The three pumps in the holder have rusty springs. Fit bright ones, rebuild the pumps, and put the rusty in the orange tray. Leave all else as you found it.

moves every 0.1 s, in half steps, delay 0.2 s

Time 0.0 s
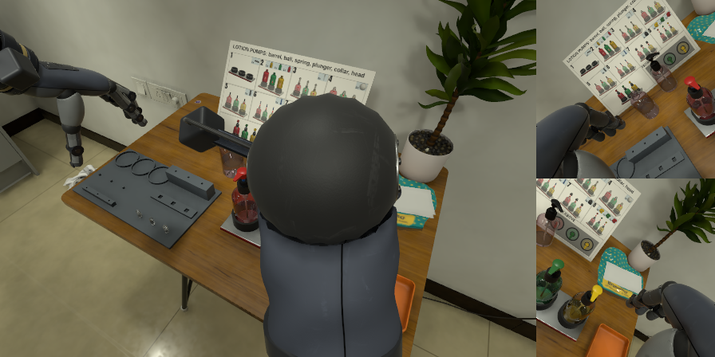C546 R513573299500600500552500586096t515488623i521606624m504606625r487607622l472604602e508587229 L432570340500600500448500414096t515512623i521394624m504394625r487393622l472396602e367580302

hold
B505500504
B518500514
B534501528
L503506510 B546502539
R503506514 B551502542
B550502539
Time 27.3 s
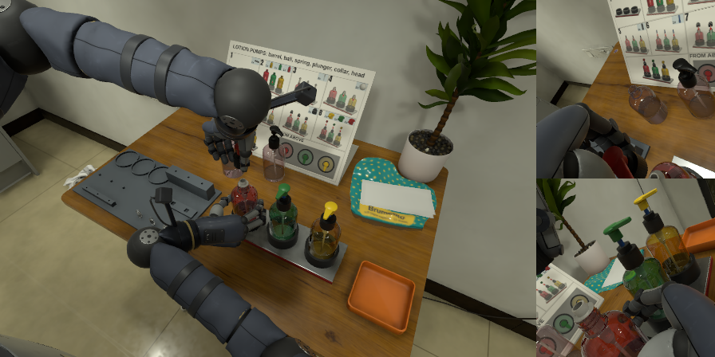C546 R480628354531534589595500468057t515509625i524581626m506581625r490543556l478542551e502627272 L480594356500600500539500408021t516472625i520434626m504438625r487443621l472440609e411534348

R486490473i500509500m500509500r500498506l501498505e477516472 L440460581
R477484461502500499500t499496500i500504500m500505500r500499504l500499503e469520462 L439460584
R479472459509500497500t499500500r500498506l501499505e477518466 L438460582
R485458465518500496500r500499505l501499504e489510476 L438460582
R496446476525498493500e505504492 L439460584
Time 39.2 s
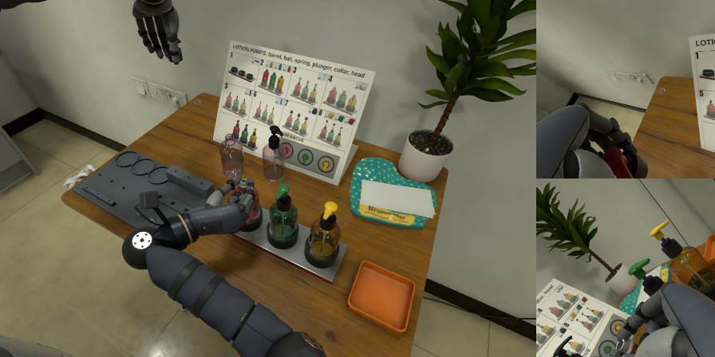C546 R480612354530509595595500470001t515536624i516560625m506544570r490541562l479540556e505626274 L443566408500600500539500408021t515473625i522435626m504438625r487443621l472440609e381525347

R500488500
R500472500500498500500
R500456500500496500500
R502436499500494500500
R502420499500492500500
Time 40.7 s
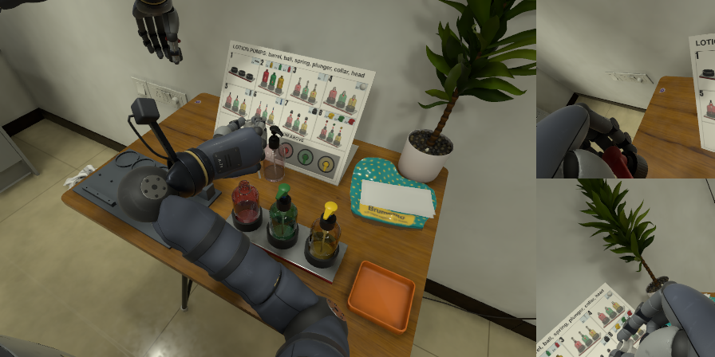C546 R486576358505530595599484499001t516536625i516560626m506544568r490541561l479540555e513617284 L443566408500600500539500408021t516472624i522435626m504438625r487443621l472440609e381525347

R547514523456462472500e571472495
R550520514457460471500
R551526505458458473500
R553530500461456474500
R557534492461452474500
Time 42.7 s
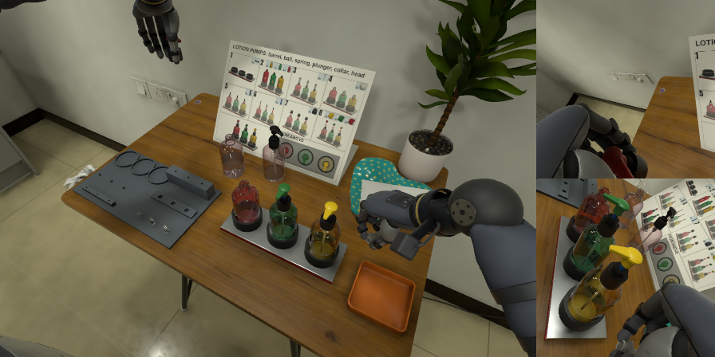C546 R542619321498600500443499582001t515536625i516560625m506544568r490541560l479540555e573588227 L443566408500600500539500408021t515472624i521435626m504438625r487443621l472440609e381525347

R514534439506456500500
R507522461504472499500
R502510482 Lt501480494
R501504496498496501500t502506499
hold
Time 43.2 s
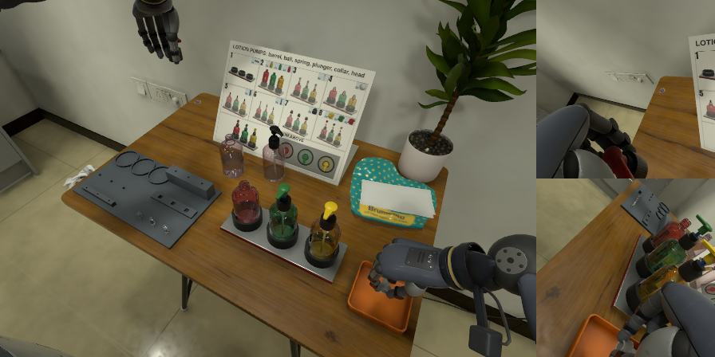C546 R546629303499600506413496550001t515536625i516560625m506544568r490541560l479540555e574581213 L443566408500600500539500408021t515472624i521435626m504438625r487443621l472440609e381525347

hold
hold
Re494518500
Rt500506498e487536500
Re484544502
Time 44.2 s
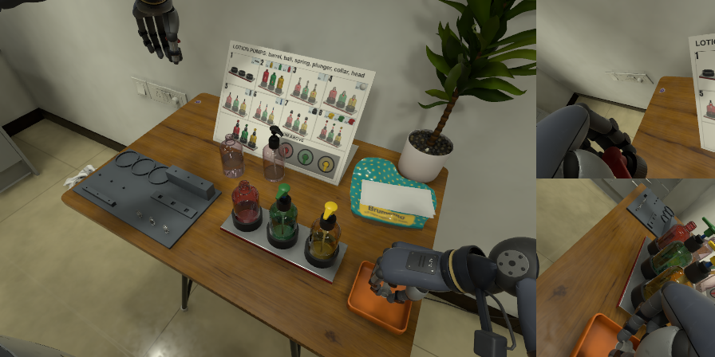C546 R546630303498600505413496548001t516536625i516560625m506544568r490541560l479540555e570592214 L443566408500600500539500408021t514472624i521435626m504438625r487443621l472440609e381525347

R497534492517502489500
R500528494514502491500
R499520496518500491500
R495516493536500483500e462524442
R494514489550500473500e438538416
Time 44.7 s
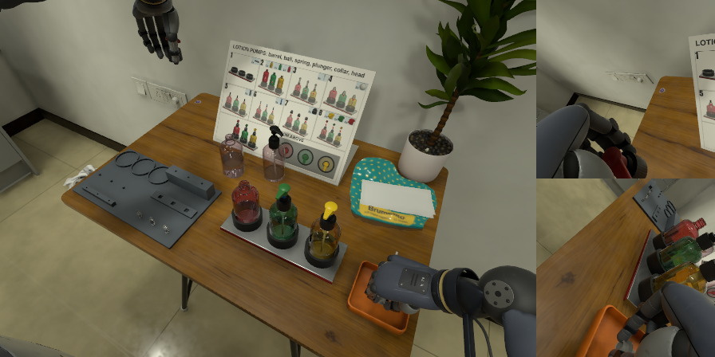C546 R546636302506598517413497549001t516536625i516560625m506544568r490541560l479540555e566595207 L443566408500600500539500408021t514473624i521435626m504438625r487443621l472440609e381525347

R496510489552500473500
R497508492542500476500
R499506496527500486500
R500502500511502494500t499506498
R499500503498506501500
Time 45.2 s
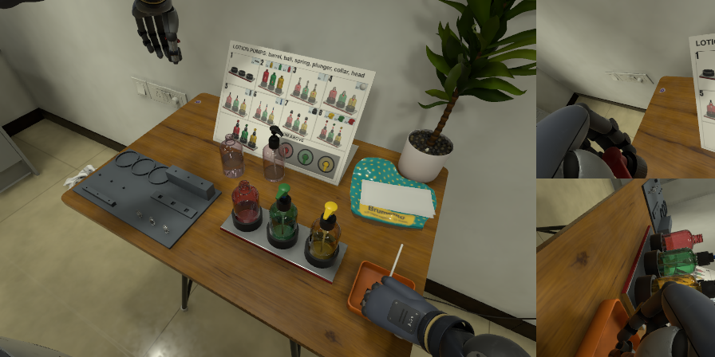C546 R546639301524582552412496547001t516536625i516560625m506544568r490541560l479540555e552603189 L443566407500600500539500408021t514473624i521435626m504438625r487443621l472440609e381525347

R495498504492514503500
R490492508489528506500 Lt504479494
R487490511486540507500
R488490515485548505500
R487494516488554502500e464562541
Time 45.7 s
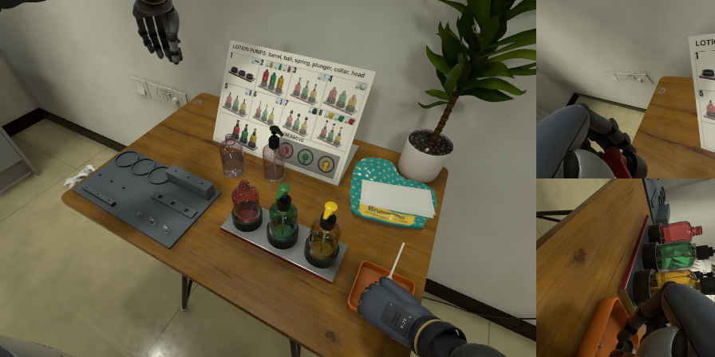C546 R545639302530582549418496557001t515536625i516560625m506544568r490541560l479540555e549605189 L443566408500600500539500408021t515473624i521435626m504438625r487443621l472440609e381525347

R487500516494556496500e439578543
R486504514500554489500
R485506512506548483500
R486510509508540476500
R489510504509526471500
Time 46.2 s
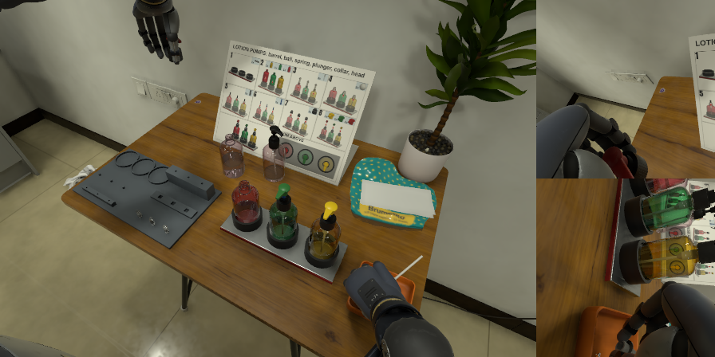C546 R543638305548585524453502588001t515536625i516560625m506544568r490541560l479540555e538621199 L443566408500600500539500408021t515473624i521435626m504438625r487443621l472440609e381525347

R492510501510514469500
R495510498511506466500
R497510497511502466500
R497510499509500471500
R497508499505498479500
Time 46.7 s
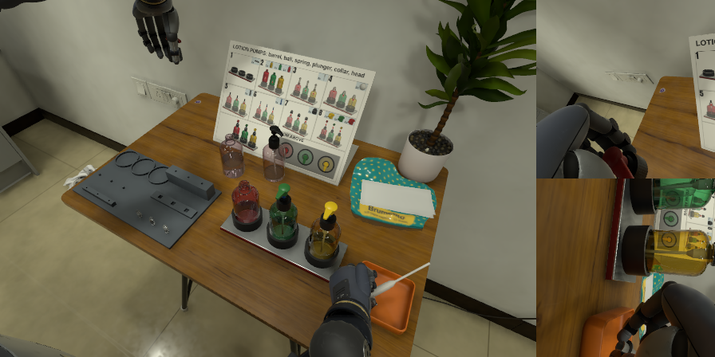C546 R541640306572567518474502597001t515536625i516560625m506544568r490541560l479540555e519630199 L443566408500600500539500408021t515473624i521435626m504438625r487443621l472440609e381525347

R498504501504498488500
R502500499
R504496501500500500500t502506499
R507488502497500503500
R514476503496500512500
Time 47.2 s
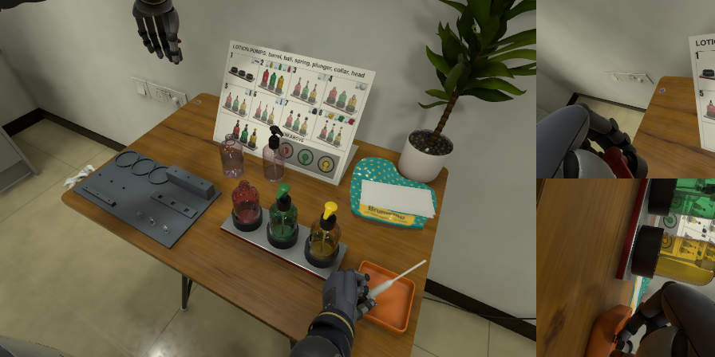C546 R541641306581554522474501596001t515536625i516560625m506544568r490541560l479540555e513630195 L443566408500600500539500408021t515473624i521435626m504438625r487443621l472440609e381525347

R521464505495500521500
R524454508491500533500
R522450509485500542500
R520448508483500547500
R517452506485500546500
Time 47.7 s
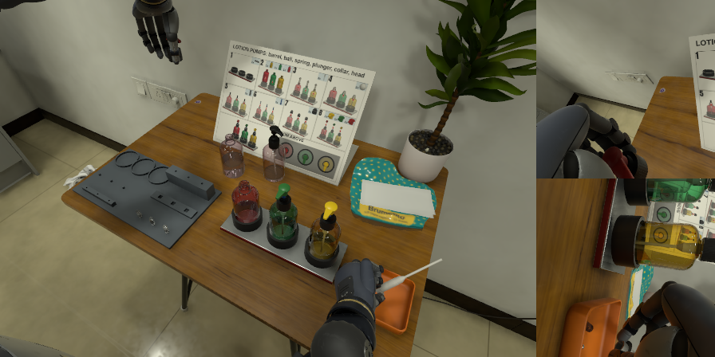C546 R545634307572567519473501596001t516536625i516559625m506544568r490541560l479540555e523629202 L443566408500600500539500408021t515473624i521435626m504438625r487443621l472440609e381525347

R512464504490500536500
R507478502494500524500
R502488499496500512500t500506498
R500496500
hold
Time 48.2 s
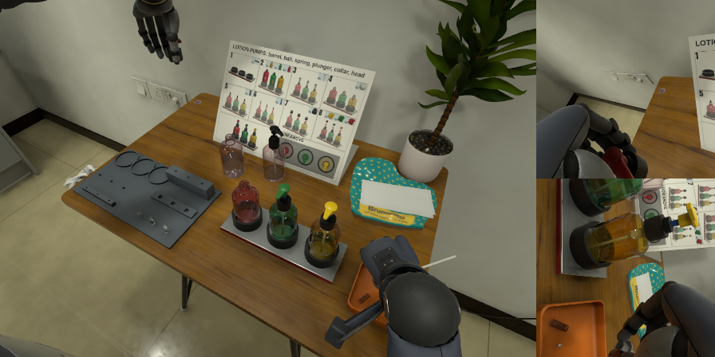C546 R548625308545588511472503596001t516536625i516559625m506544568r490541560l479540555e537628218 L443566408500600500539500408021t515473624i521435626m504438625r487443621l472440609e381525347

hold
R498494513501506504500
R496488531503514508500 Lt502479494
R496480559504524516500e490512589
R494470583506534521500
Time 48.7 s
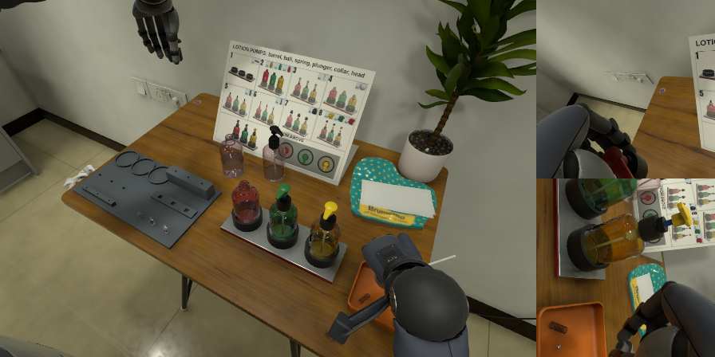C546 R548624309543590510474502596001t516536625i516559625m506544568r490541560l479540555e538628221 L443566407500600500539500408021t515473624i521435626m504438625r487443621l472440609e381525347

R491462597509540524500
R485458599512544527500
R477454596515548529500
R469450590517552530500e462478605
R460450583521552529500e483470583
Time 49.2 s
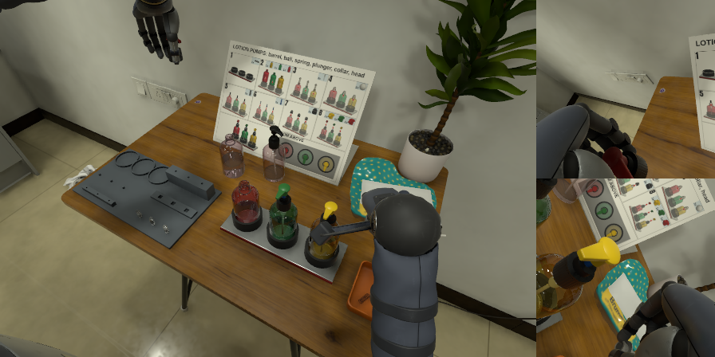C546 R545616330526596505505494600001t516536625i516559625m506544568r490541560l479540555e533628250 L443566408500600500539500408021t515473625i521435626m504438625r487443621l472440609e381525347

R455450574523552528500e502466563
R450450561527552528500e504466552
R446450551532552529500e501470544
R439452542536548527500e499474537
R433452533537546527500e497476533
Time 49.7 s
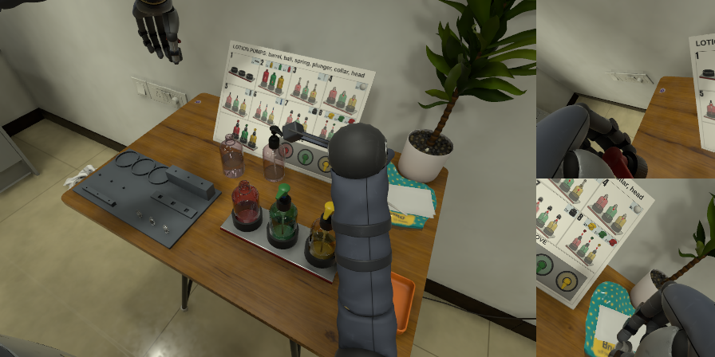C546 R534603352504599517553484583001t516536625i516559625m506544568r490541560l479540555e529620272 L443566408500600500539500408021t515473625i521435626m504438625r487443621l472440609e381525347

R430454523540544528500t499506498e479486531
R426456514542542527500e451502529
R421458505546540526500e429514522
R418460496548538525500e421518512
R416462486550534526500e436512506
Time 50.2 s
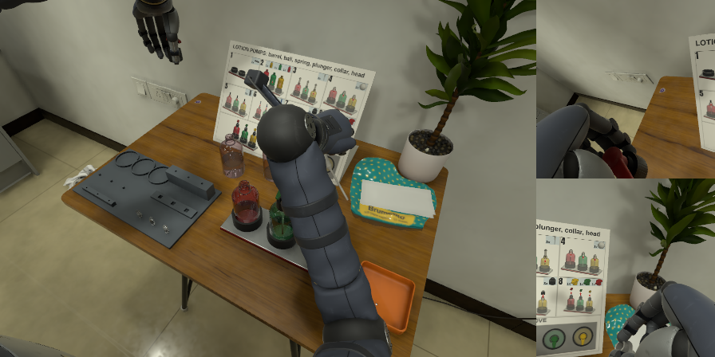C546 R516590361495586550586479546001t515536625i516559625m506544568r490541560l479540555e524616281 L443566408500600500539500408021t515473625i521435626m504438625r487443621l472440609e381525347

R413464477552530526500e467500510
R409466467554526525500e487490516
R412472464551524524500e483486519 Lt502479493m500503499
R426488467541520519500e469498509
R445502478531514514500
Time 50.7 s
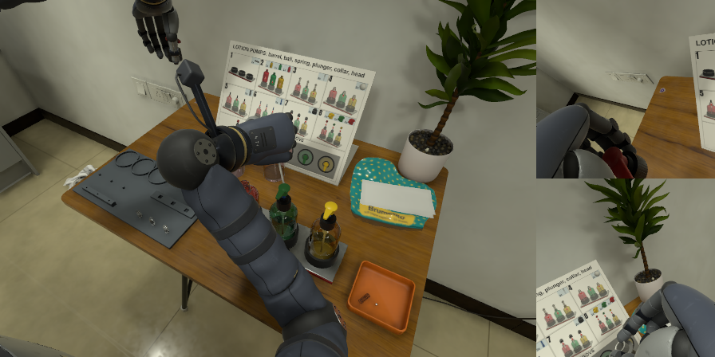C546 R493578358499553585599488509001t515536625i516559625m506544568r490541560l479540555e511617285 L443566408500600500539500408021t515473625i521435626m504438625r487443621l472440609e381525347

R468510488518510508500
R490512495
R499510498
hold
R500500500
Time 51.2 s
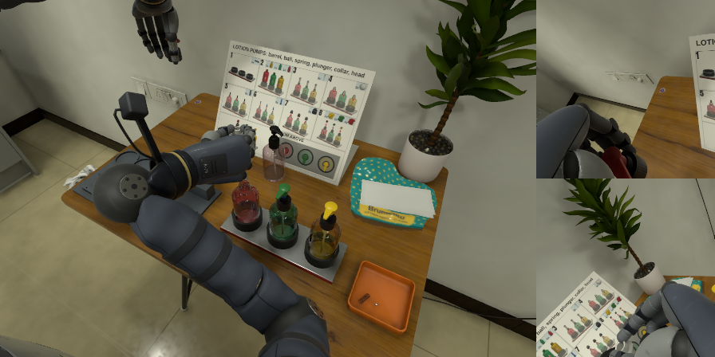C546 R480577353506530595600499494001t515536625i516559625m506544568r490541560l479540555e505618285 L443566408500600500539500408021t514472624i521435626m504438625r487443621l472440609e381525347

Rt502506499
hold
R500500500501502502500
R500500500501502504500
R500500500502500506500
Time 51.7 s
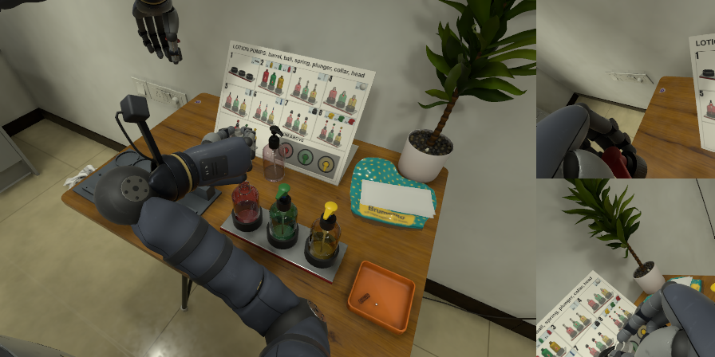C546 R480578353506531595600498495001t516536625i516559625m506544568r490541560l479540555e505619284 L443566408500600500539500408021t514472624i521435626m504438625r487443621l472440609e381525347

R501502502503500508500
R501508502503502508500e499500498
R500514500502504506500e501502497
R500522500501504504500e502506493 Lt504479494m500504499
R500532500499506503500e502510489
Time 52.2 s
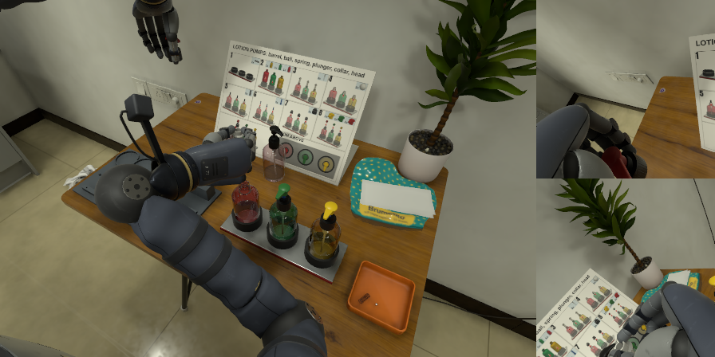C546 R480579354505529596600504493001t516536625i516559625m506544568r490541560l479540555e504619284 L443566408500600500539500408021t514472624i521435626m504438625r487443621l472440609e381525347

R499546498500508500500e503512484
R497564499498510501500t498506498i500496499e503516478
R498578505498512501500e500520472
R499572503500514500500e498516477
R499564498500512500500e498514482
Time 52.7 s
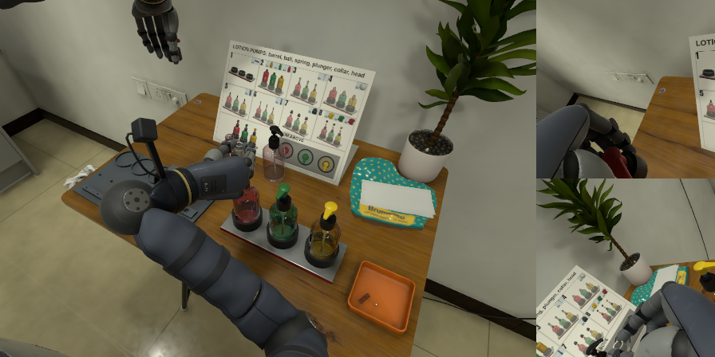C546 R480589353511528595599506487000t518536625i516559625m506544568r490541560l479540555e505622280 L443566407500600500539500408021t515473624i521435626m504438625r487443621l472440609e381525347

R497550499498510501500e497510486
R498540501498508501500e496506489
R498536501500506500500t501505498e497506491
R500532500500504500500
R499530498500504500500
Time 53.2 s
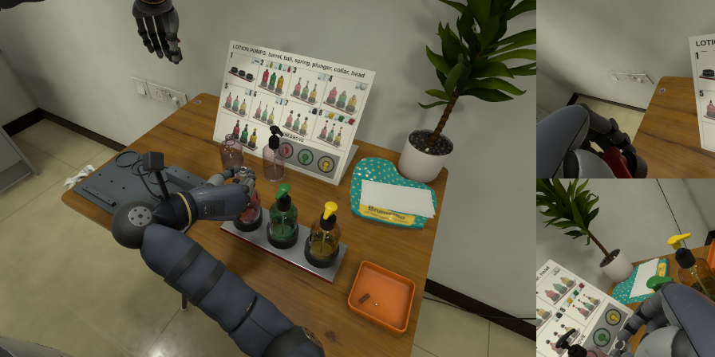C546 R480604354521529593597506476001t516536625i516560626m506544568r490541560l479540555e504625276 L443566408500600500539500408021t515473624i521435626m504438625r487443621l472440609e381525347

R499522498498504501500
R500514500500504500500t500504499
R500508500t499502500i500499500
Rt498500500i500501500
Rt497499500i499503500
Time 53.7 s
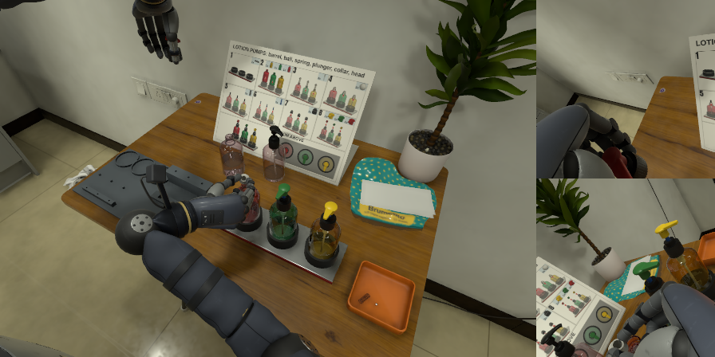C546 R480610354525528593596506473001t519536625i516560626m506544568r490541560l479540555e502627274 L443566407500600500539500408021t515473624i521435626m504438625r487443621l472440609e381525347

Rt498493500i499506500m500500501r500500501l500500501
Rt498488500i499510500m500500502r500500502l500500502
Rm500500502r500501503
Ri500505500m500500502r500501503l500500502
Rm500500502r500500502
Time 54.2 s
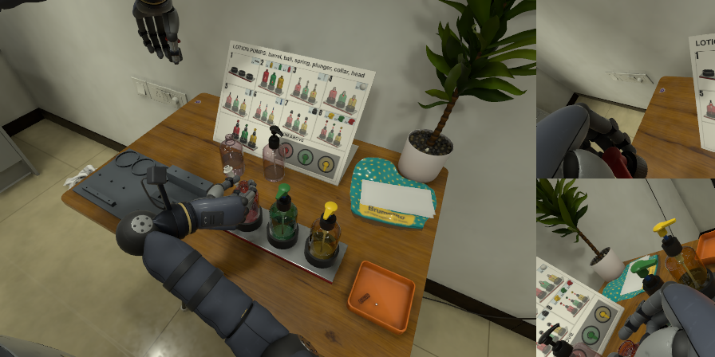C546 R480611354525528593596506472010t516530625i515565626m506544569r490541561l478540555e502627273 L443566408500600500539500408021t515473624i521435626m504438625r487443621l472440609e381525347

Rm500500502r500500502l500500502
Rm500500502
Rm500500502r500499501 Lt502479494i500516495
Rm500500502r500499501l501499501
hold
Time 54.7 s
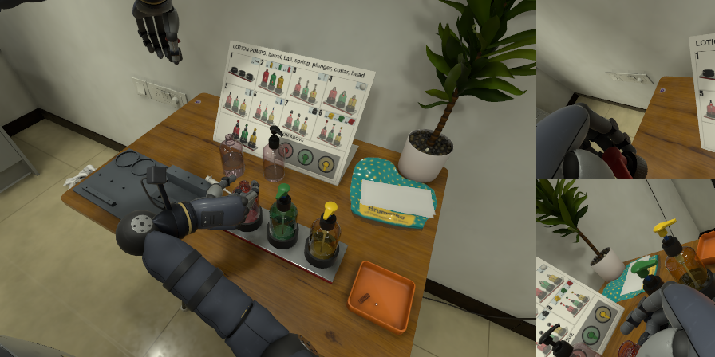C546 R480611354525528593596506472018t515524625i515570626m507544572r490541565l478540559e502627273 L443566408500600500539500408021t515473624i521435626m504438625r487443621l472440609e381525347

hold
hold
R499494498i500499500
R499486498
R500472500497496499500
